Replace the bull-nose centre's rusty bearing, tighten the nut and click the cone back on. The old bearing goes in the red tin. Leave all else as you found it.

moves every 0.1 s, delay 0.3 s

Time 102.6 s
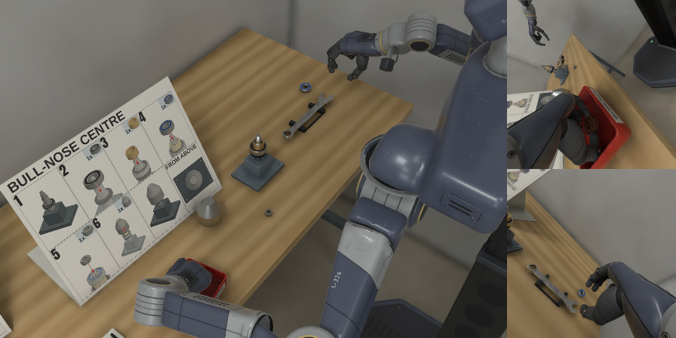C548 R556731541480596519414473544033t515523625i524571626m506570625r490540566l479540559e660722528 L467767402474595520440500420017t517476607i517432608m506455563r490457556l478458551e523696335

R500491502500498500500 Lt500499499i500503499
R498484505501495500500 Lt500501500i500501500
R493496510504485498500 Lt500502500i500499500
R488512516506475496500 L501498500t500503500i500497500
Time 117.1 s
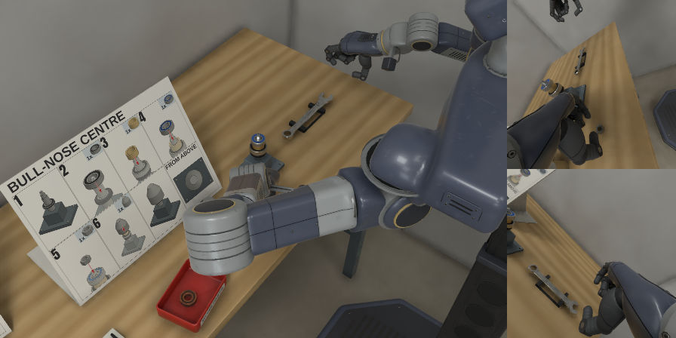C548 R557731541479596518414473543028t516517607i516577607m506543574r490540566l479539560e663718530 L509761458500600500478500402015t517474606i517432608m506457574r490460566l478461560e489667370

L502513498500490500500e500517494
L502513499501492500500e501521493
L502511499
L501511499
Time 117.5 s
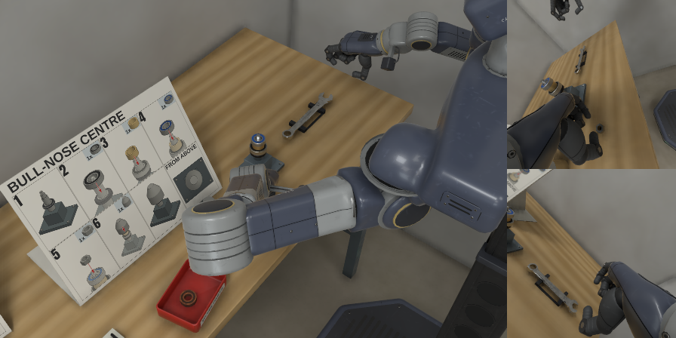C548 R556731541479596518414473544028t516517607i516577607m506543574r490540566l479539560e663718530 L509764457500600500483500401015t517474606i517432608m506457574r490460566l478461560e489671369

L501511499
hold
L501501499
hold
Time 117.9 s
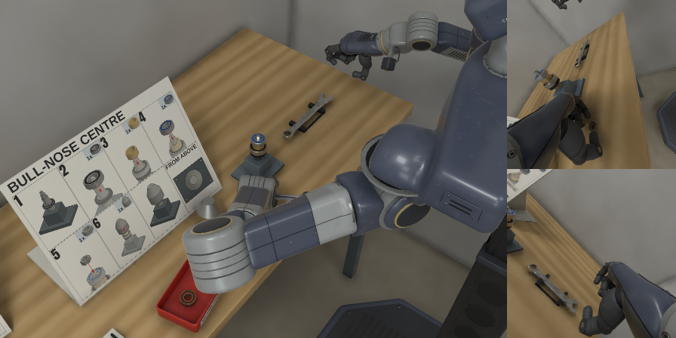C548 R556731541479596518414473543028t516517607i516577607m506543574r490540566l479539560e662718530 L509768457500600500488500401015t517474606i517432608m506457574r490460566l478461560e489676368

hold
Lt501495500i501505500
hold
hold
Li500504500
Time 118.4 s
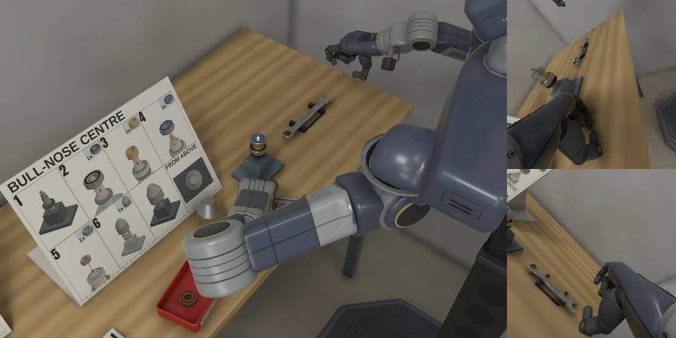C548 R556731541479596518414473543028t516517607i516577607m506543574r490540566l479539560e663718530 L509770457500600500488500401015t517474606i517432607m506457574r490460566l478461560e489677367

Lt500499500i500504500
Lt500498500i500504500
Lt500497500i501504500
Lt500497498i500503498m500500499
